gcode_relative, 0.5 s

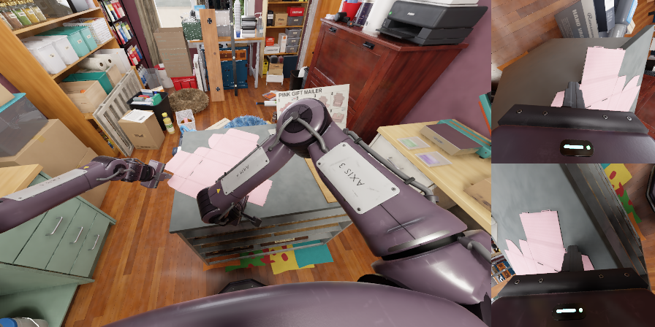R 444 -48 15, 46 -30 -84, -72 44 -54, 0. L 650 285 17, 48 -27 -84, 71 -44 55, 0. Base. Head -9 49. Camera 133 -9 647, 65 -10 -75, -15 -99 0

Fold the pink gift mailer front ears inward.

T1 G91 G1 X-15.9 Y-45.5 Z0.5 A5.2 B8.0 C9.3 S0.0
T2 G91 G1 X-69.8 Y-17.9 Z0.7 A5.0 B8.1 C9.7 S0.0
